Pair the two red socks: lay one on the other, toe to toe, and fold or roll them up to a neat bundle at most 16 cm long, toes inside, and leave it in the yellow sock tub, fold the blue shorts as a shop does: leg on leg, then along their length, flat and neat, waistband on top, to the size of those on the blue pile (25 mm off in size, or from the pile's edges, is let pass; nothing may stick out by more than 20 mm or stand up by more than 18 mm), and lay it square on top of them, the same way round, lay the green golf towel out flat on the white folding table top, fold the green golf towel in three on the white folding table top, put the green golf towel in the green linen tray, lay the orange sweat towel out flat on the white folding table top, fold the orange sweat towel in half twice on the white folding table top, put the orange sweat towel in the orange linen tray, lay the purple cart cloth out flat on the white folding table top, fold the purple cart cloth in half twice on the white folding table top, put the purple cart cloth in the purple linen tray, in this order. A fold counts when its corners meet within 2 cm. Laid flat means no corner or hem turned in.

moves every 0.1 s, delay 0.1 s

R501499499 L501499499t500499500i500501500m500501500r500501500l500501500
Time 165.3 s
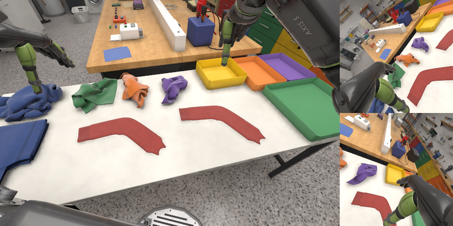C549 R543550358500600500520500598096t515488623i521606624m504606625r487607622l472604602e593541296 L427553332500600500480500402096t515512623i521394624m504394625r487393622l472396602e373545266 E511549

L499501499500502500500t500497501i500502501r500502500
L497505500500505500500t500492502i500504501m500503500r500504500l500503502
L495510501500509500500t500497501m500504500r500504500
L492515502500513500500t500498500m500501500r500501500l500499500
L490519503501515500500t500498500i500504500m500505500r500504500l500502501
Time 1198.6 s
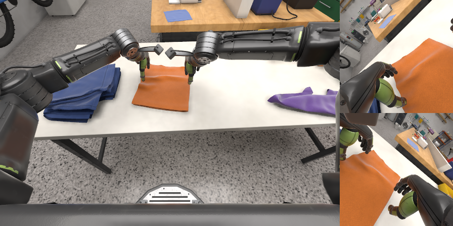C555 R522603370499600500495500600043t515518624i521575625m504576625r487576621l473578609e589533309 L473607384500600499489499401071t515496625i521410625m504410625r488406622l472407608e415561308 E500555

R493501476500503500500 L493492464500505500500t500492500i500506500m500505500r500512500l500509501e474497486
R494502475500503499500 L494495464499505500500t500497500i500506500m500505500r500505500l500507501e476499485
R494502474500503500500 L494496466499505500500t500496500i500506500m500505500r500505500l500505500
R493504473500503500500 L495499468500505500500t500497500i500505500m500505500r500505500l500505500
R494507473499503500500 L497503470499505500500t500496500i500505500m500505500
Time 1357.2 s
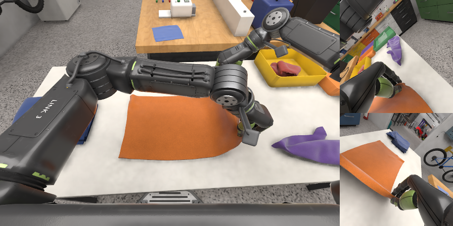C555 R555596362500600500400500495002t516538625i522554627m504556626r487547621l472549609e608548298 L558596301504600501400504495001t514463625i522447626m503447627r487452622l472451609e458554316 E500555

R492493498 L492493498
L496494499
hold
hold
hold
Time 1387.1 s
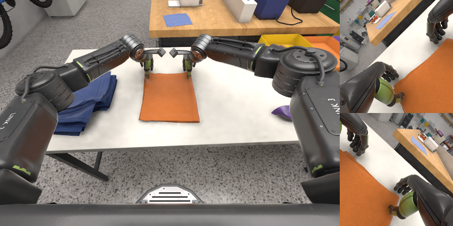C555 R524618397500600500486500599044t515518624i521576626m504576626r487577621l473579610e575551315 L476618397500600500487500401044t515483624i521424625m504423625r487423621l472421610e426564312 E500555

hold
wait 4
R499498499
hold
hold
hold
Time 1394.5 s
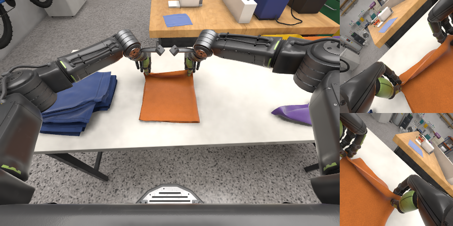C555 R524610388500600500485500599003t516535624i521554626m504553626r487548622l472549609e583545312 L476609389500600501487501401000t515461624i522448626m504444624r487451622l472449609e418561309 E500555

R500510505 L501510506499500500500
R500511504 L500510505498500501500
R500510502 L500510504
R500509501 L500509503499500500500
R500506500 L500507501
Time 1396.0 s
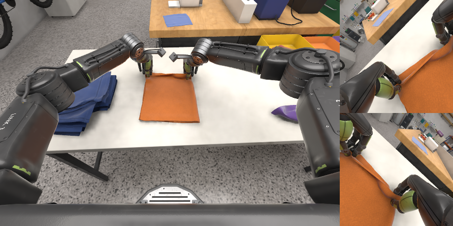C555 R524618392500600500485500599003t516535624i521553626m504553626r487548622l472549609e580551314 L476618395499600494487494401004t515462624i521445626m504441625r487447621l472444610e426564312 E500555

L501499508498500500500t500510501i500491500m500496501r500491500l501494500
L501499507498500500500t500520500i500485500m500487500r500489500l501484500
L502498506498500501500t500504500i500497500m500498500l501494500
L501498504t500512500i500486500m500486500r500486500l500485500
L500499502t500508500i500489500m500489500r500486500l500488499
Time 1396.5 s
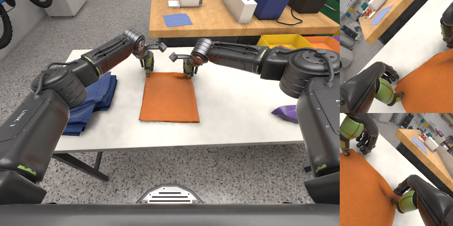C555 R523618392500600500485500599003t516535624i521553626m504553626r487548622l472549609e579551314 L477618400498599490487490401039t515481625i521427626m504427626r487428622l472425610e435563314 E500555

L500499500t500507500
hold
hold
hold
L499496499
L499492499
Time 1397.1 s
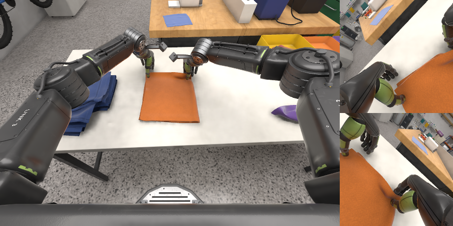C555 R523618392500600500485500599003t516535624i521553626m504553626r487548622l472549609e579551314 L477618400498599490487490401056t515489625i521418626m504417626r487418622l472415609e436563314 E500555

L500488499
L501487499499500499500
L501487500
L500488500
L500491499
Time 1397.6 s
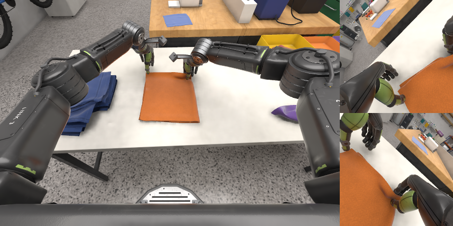C555 R523618392500600500485500599003t516535624i521553626m504553626r487548622l472549609e579551314 L477612401499599489487489402056t515489625i521418626m504417626r487417622l472415609e436560315 E500555

L500493499
hold
hold
hold
L501499494499497500500
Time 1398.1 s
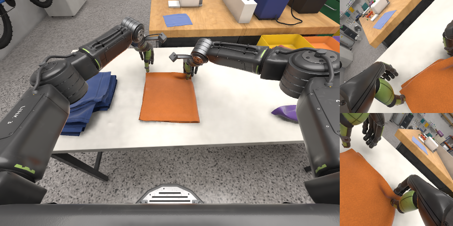C555 R523618392500600500485500599003t516535624i521553626m504553626r487548622l472549609e579551314 L477610401499599489487489402056t515489625i521418626m504417626r487417622l472415609e436559315 E500555

L502500490498494500500
L502503488497493501500
L503505487497493501500
L503506488497494500500
L502508491498495500500
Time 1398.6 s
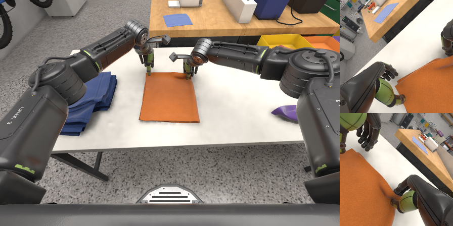C555 R523618392500600500485500599003t516535624i521553626m504553626r487548622l472549609e579551314 L478612396500599485498485401056t515489625i521418626m504417626r487417622l472415609e435560315 E500555

L501509495e503501501
L501509497499499500500
L500506499
L500505498
hold
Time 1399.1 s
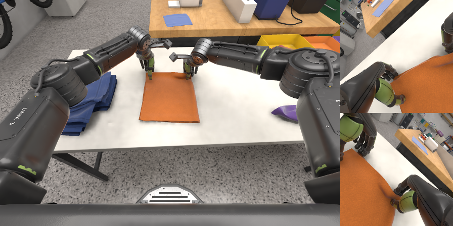C555 R523618392500600500485500599003t516535624i521553626m504553626r487548622l472549609e579551314 L479617394500598483501483402056t515489625i521418626m504417626r487417622l472415609e435561314 E500555

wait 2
L500499499
hold
L500500499
hold
L500500498
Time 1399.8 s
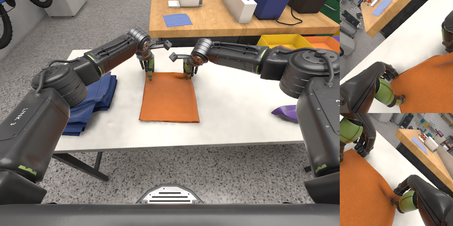C555 R523618392500600500485500599003t516535624i521553626m504553626r487548622l472549609e579551314 L479618394500598483501483402056t515489625i521418626m504417626r487417622l472415609e435561314 E500555

L500500498
L499500498
L497500498
L496500498
L496500498
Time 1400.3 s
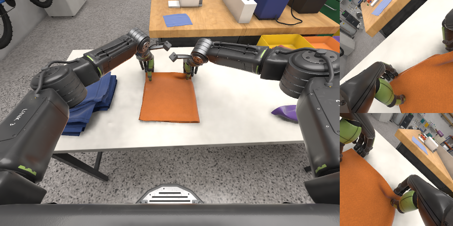C555 R523618392500600500485500599003t516535624i521553626m504553626r487548622l472549609e579551314 L478618394500599483501483401056t515489625i521418626m504417626r487417622l472415609e435562314 E500555

L496500498
L496500498m500500499
L496500498
L495500498i501500500
L495500498
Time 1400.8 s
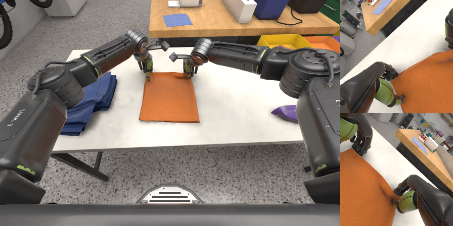C555 R523618392500600500485500599003t516535624i521553626m504553626r487548622l472549609e579551314 L476618394500599483501483401056t515489625i521418626m504418625r487417622l472415609e433562314 E500555

L496499498
L497499499
Li499500500m500500501
hold
hold
L500496499500501500500
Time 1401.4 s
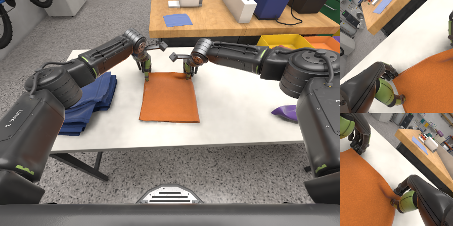C555 R523618392500600500485500599003t516535624i521553626m504553626r487548622l472549609e579551314 L475618394500599483501483401055t515489625i521418625m504418625r487417622l472415609e432562314 E500555

L500493499501502500500r500504500l500504500
L500491501502504500500t500495500i500503500m500502500r500506500l500506500
L501492504503506500500t500496500i500505500m500505500r500504500
L503495507504508500500t500495500i500505500m500505500r500503500
L505498510504509500500i500502500m500501500r500503500l500503500
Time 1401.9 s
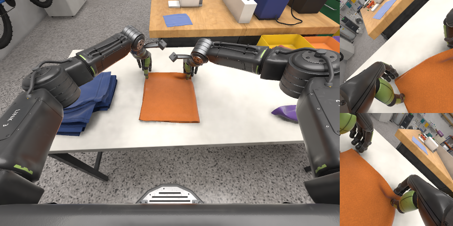C555 R523618392500600500485500599003t516535624i521553626m504553626r487548622l472549609e579551314 L475616395499599486494486401049t515485625i521421625m504421625r487422622l472421609e431561314 E500555

L504502508503506500500t500492499i500504500m500502500r500501500l500500501
L502505503t500498500i500502500
L500505500t500501500i500501500l500499500
L500504500t500503500i500499500
L500502499
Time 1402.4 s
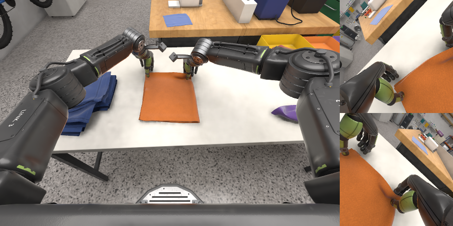C555 R523618392500600500485500599003t516535624i521553626m504553626r487548622l472549609e579551314 L476618399498599489487489401043t515482625i521425626m504424625r487423622l472421609e434563314 E500555

hold
hold
L500500499
L500501499
L500501498
L500501498
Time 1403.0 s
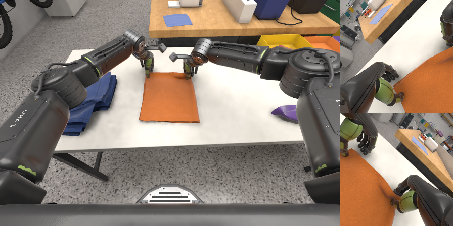C555 R523618392500600500485500599003t516535624i521553626m504553626r487548622l472549609e579551314 L476619399498599490487489401044t515483624i521424626m504424625r487423622l472421609e434563314 E500555

L499502498
L500502498
L500502498
hold
hold
hold
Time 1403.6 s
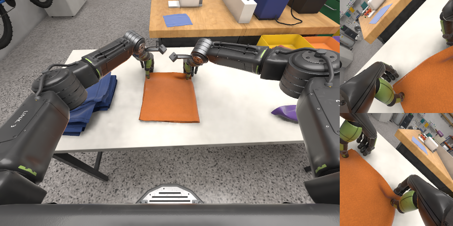C555 R523618392500600500485500599003t516535624i521553626m504553626r487548622l472549609e579551314 L476620399498599490487490401044t515482624i521424625m504424625r487423622l472421609e434564314 E500555

L499502497t500498500i500501500m500501500r500506500l500506500
L499502496t500493499i500504499m500502499
L499502495t501489498i500506499m500503499
L499502494t501488498i500507499m500504499r500502500l500502500
L499501495t501492499i500504500r500502500l500502500
L499501495t501492499i500504500m500503500r500502500l500502500
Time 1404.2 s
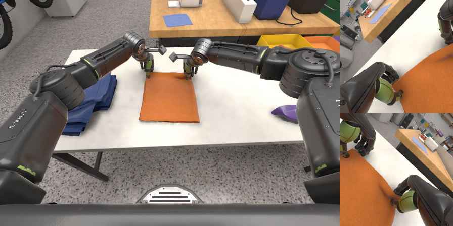C555 R523618392500600500485500599003t516535624i521553626m504553626r487548622l472549609e579551314 L476620398498599490487490401032t515475623i521429624m504427625r487429622l472427609e433564314 E500555

L499501495t500493499i500504500m500503500r500503500l500503500
L499501495i500505500m500504500r500503500l501503500
L499501495t500494499i500504499m500504500r500503500l501503500
L499501496t501495499i500504499m500503500r500503500l500503500
L499501496t500495500m500503500r500503500l500503500
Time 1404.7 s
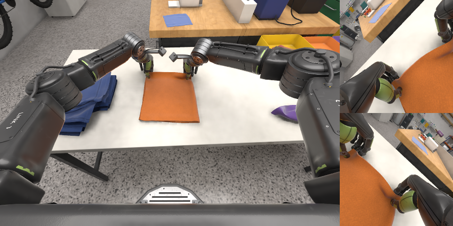C555 R523618392500600500485500599003t516535624i521553626m504553626r487548622l472549609e579551314 L476620396498599490487489401019t516467622i521434625m504432624r487433622l473431609e430565313 E500555

L499501495i500503500r500503500l500503500
L499501495t500496500i500503500m500502500
L499502495t501496499i500505499m500503499r500503500l500503500
L498502496i500505499r500503500l500503500
Lt501497499i500505499m500503499l500503500
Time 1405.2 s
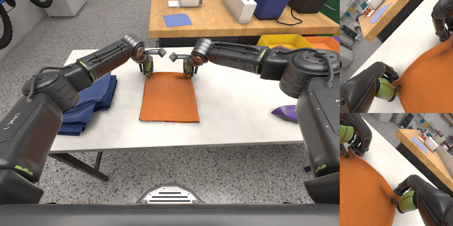C555 R523618392500600500485500599003t516535624i521553626m504553626r487548622l472549609e579551314 L476620394498599490487490401012t515462622i521436624m504435624r487437622l473435609e429565312 E500555

Lm500502500
L500502498r500501500
Lm500502500
Lt501497499i500504499l500501500
L499502498r500501500
hold
Li499504499
Lt501497500
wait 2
Lt501496499i500505499m500502500r500501500l500501500
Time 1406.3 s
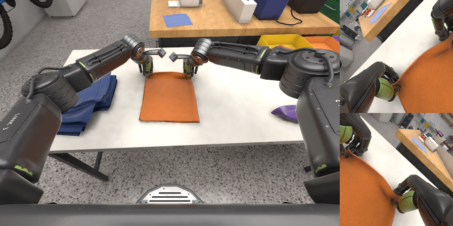C555 R523618392500600500485500599003t516535624i521554626m504553626r487548622l472549609e579551314 L476620394498599490487490401008t515461622i521438624m504438624r487441622l472439609e428565312 E500555

hold
L499502498t502493498i500507499m500503500
L499501498t502491497i500508498m500503499r500501500l500501500
Lm500503499
Lt502491497i500508498m500504499r500502500l500502500
L499501498l500501500
hold
Lt502490497i499508498r500501500l500501500
R500499499 L499500498m500504499
Li499508497r500501500
Lt502490497i499509497r500501500l500501500
Lm500504498l500501500
Lr500501500
Lt502489496m500505498l500501500
R500498499 L499499498i500510497r500501500
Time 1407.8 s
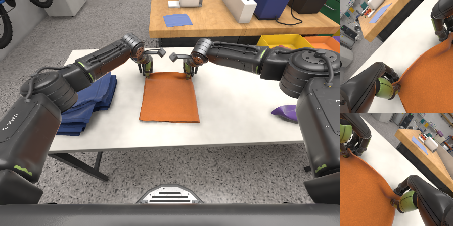C555 R523618392500600500485500599003t516535624i521554626m504553626r487548622l472549609e579551314 L476620394498599490487490401004t515459622i521440625m504441625r487445622l472443609e428565312 E500555

R500495498 L500495498501500500500
R500491497 L500490497502499499500
R500488496 L500485495503499499500r500501500l500501500
R500486494 L499483493504500499500
R500485493 L500482492504500499500
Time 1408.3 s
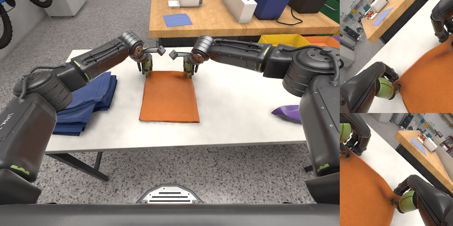C555 R523615391500600500485500599003t516535624i521553626m504553626r487548622l472549609e580549313 L476615392499600493487493401002t515459622i521441625m504443624r487446622l472444609e425564311 E500555

R501485491 L500482490504500500500
R501484489501500500500 L500482488504500500500
R500485488 L499485487504500499500t501489496
R500487487502500500500 L500488487504500499500
R500490489 L500491489i499510497
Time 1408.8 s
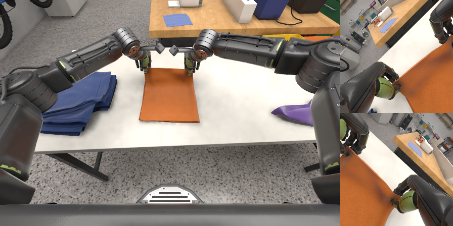C555 R523607386500600502485498599003t516535624i521553626m504553626r487548622l472549609e585545312 L476607387500600501487501401002t515459622i521441625m504443624r487447622l472445609e417562309 E500555

R500493492 L500493491501500500500
R500496495500500500500 L500496494501500500500m501504499
hold
L500499499r500501500l501501500
Lt501488496
hold
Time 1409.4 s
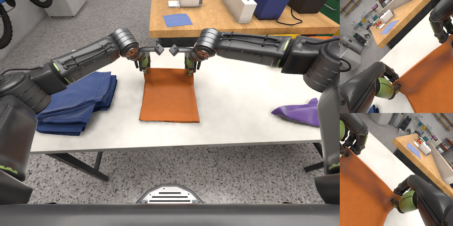C555 R524605383500600503485497599003t516535624i521553626m504553626r487548622l472549609e588543311 L476605384501600503487503401002t515459622i521441626m504443625r487447622l472445609e414562308 E500555

hold
R500496494501500501500 L500496494501500500500i499511496m500504498
R500494488503500501500e508494496 L501494489502500500500m500505498r500501500l500501500
R501492482504500500500 L501492483503501499500
R500491479504500501500 L500491479504501499500e486497493
R500492476504500501500 L500491476504500500500
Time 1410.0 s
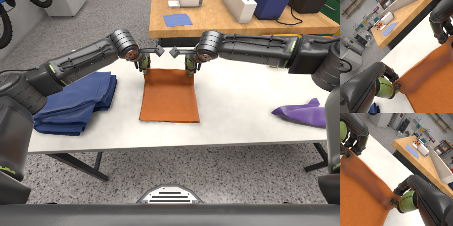C555 R524603379499600507486493599003t516535624i521554626m504553627r487548622l472549609e591541309 L476603380501600506487506401001t515458623i521441626m504443625r487448622l473446609e411562306 E500555

R500493475504500501500 L500492475504500500500
R500495474504499501500 L500495474504500499500
R501497474504499500500 L500497474504500499500
R501500474504500500500 L501499474505500499500
R501501474504500501500e509502494 L500501474505500499500
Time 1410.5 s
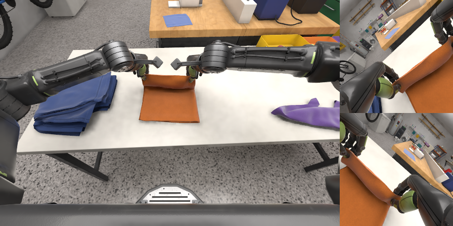C555 R524600366497599515485485598003t516535624i521554626m504553627r487548622l472549609e599541305 L476600368502599514487515402001t515458623i521441626m504443625r487449622l473447609e403562301 E500555

R501503474504500501500e508503495 L500503474504500500500e490503492
R501504475504500500500e507505496 L500504473504500500500
R501504475504500501500e506507496 L501504474504500499500
R501506475504500501500e506508496 L501505474504500499500
R501507475504500500500 L500506474504500500500
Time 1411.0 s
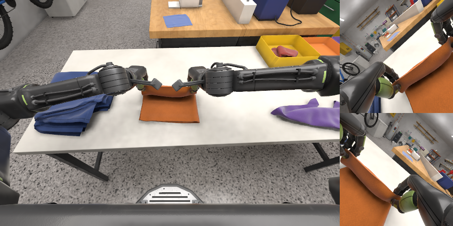C555 R524603353496597523485477596003t516536624i521554626m504553627r487548622l472549609e604544302 L476602354504597523487524404001t515458623i521441626m504443625r487449622l473447609e397565296 E500555

R501507475504500500500 L500507474504501500500
R501509476504500501500 L500509475503500500500
R500511478504500501500 L500511476503500500500
R500511482 L500511481503500500500
R500510486502500500500e497508501 L500511485502500499500
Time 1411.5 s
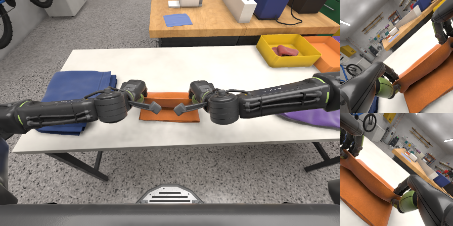C555 R524607340494595531486469594003t516536624i521554626m504554627r487548622l472549609e606551301 L476607340504595531487531406001t515458623i521441626m504443625r487449622l473447609e394572291 E500555

R500509490 L500509490
R500507493 L500506493
L500503496
R500500498
hold
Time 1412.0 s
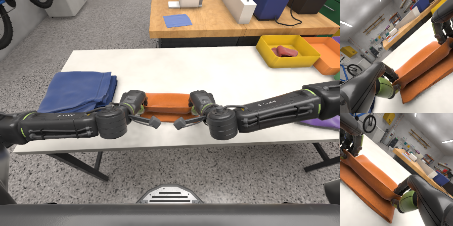C555 R525612336495594532486467593003t516536624i521554626m504554627r487548622l472549609e605554301 L476611336505595532488532406001t515458623i521441626m504444625r487449622l473447609e394574290 E500555

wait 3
R500500499 L500501498501500500500
R500503498 L501504497
R500506496 L501507496
R500507495 L501508496500500501500
R500507495 L500507496
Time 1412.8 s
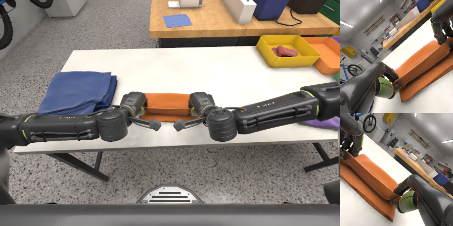C555 R524613335495595532486467593003t516536624i521554626m504554627r487548622l472549609e605555301 L476613336505594533488533406001t515458623i521441626m504444625r487449622l473447609e394576289 E500555

R500506496 L500506496
R500504497 L500505496
R500503497500501499500 L500503497
R500502498
R500501499500500500500 L500501499
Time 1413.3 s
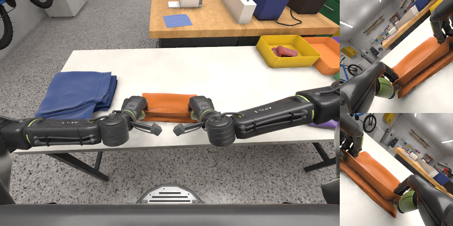C555 R524616334495594533486467593003t516535624i521554626m504554627r487548622l472549609e604558302 L476617334504594533487533406001t515458623i521441626m504444625r487449622l473447609e394578288 E500555

Le500498503
Re500498501
hold
hold
hold
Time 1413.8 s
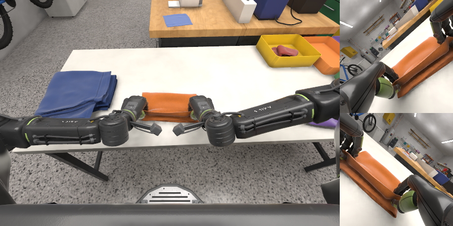C555 R524616334495594533486467593003t516535624i521554626m504554627r487548622l472549609e604557302 L476616334504594533487533406001t515458623i521441626m504444625r487449622l473447609e394576289 E500555

R500500499498500500500 L500499499499500500500
R500500499496500499500 L500499499497500501500t501489496
R501499499494500499500t500511497i500494497m500495497r500502500l500502500 L500499500494500501500t501491497i500510497m500503499
R500498499493500499500t500505499i500500499m500501498r500507500l500507500 L500499500493500501500t501492497i500509497
R500499499492500499500t499501500i500504500m500504499r500510500l499513501 L500499499493500501500t501496499i500507498m500502500r500498500l500498500
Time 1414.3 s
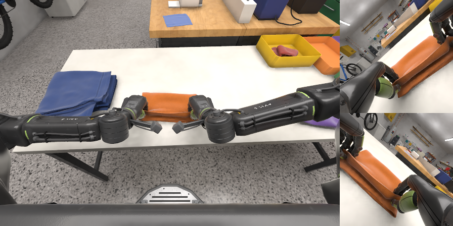C555 R524616334496596528486472595004t516535624i521554626m504554627r487548622l472549609e604555302 L476616334503596528487528405001t515458623i521441626m504444625r487449622l473447609e394575290 E500555

R500499498492500499500t499498500i500507500m500506499r500511500l500509500 L500498498493500501500t500504501i500501499m500496500r500492500l499493500
R501498497493500499500t499495500i500508499m500508499r501511499l501509500 L500498497493500501500t500510501i500497499m500494500l500490500
R501498496494500499500i500507499r501511500l501505499 L500499496494500501500m500493500r500492500l500492500
R501499495495500499500t500490500i499513499m500512499r501516499l500510500 L500499495494500501500t500516500i500489499m500489500r500489500l500488500
R501499494495500499500t500495500i500507500m500508499r500512500l500506500e499493501 L500499494495500501500t500507500i500492500m500495500r500492500l500493500
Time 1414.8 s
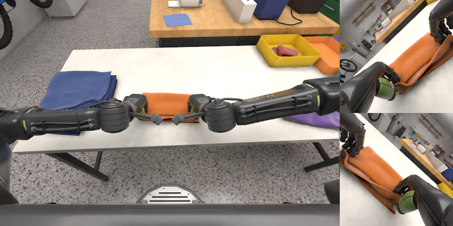C555 R525616332498599514486486598017t515531625i521562625m504564625r488563621l473563609e604552302 L476616333501599515487516402013t515467624i521439625m504439625r487441622l473438609e395573292 E500555

R501498493496500500500t500489500i500510501m500515499r500517499l500511500 L499499493496500500500t500512500i500483499m500489500r500490500l500488500
R500499493497500500500t500495500i500503501m500505501r499504500l500507500 L499499493497500500500t500504500i499489500m500495500r500493500l500494500
R500499494498500500500t500491500i500506501m500505501r499503501l500510500 L499499494498500501500t500508500i499485499m500491500r500490500l500491500
R500499496498500500500i500504500m500500501l500506500 L500499496498500501500l500494500
Ri500504500r500500501 L500499498499500500500i500493500
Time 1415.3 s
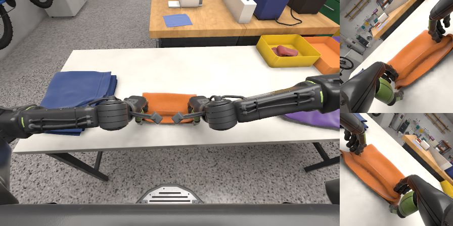C555 R525616329499600507486493599040t515520625i521574626m504577625r488578621l472576610e604550302 L476616329500600508487508401040t515479624i520421624m504427625r487427622l472425609e395572292 E500555

Ri500503499
Rr500499500 Li501501501
Ri500501500 Li501503501
Ri500499500 Li500505501
R500499497 L501499498i500506500
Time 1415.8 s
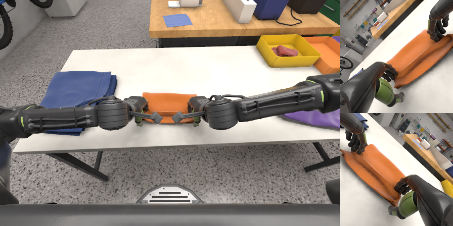C555 R525616329499600506486494599047t515516625i521579625m504577625r487578622l472580609e604550302 L476616329500600507487507401049t515483624i521416625m504423625r487423622l472420609e395572292 E500555

R500499495501500499500 L501499495i500506500
R500498494 L501499492i500505500
R500497492 L501498491i500504500
R500497491 L501497490
R500496490 L501497490
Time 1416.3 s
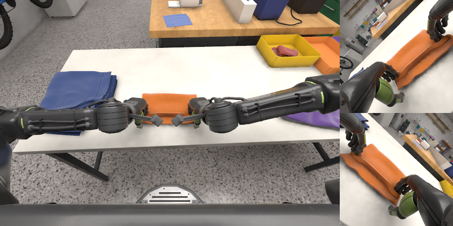C555 R525616326500600507486493599047t515516625i521578625m504577625r487578622l472580609e604550302 L476616326500600507487507401045t515483624i521423625m504423625r487423622l472420609e396573292 E500555

R500495490 L500495490
R500493490 L500493490i500499500
R500492493 L500492493i500498500
R500492496 L500491496
R500491497 L500490498e500492504
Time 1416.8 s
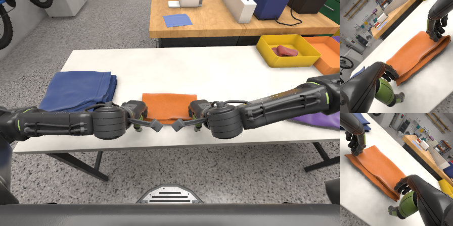C555 R525612322499600507486493599046t515516625i521577625m504577625r487578622l472580609e604549302 L476613322500600507487507401045t515483624i521423625m504423625r487423622l472420609e396572293 E500555

R501490498e500491500 L500490498
R501489498 L500489497
R500489498 L501488497
R500490498 L501490498
R500490498 L500491499
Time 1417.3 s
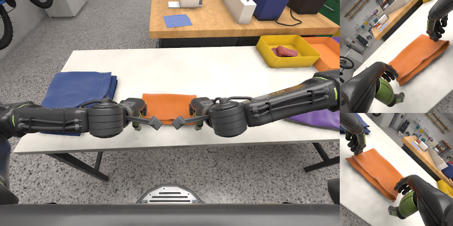C555 R525608321500600507486493599046t515516625i521577625m504577625r487578622l472580609e604547302 L476609321501600507487507401045t515483624i521423625m504423625r487423622l472420609e396569294 E500555

R499492499 L500492499
R499494500 L500494499
hold
hold
hold
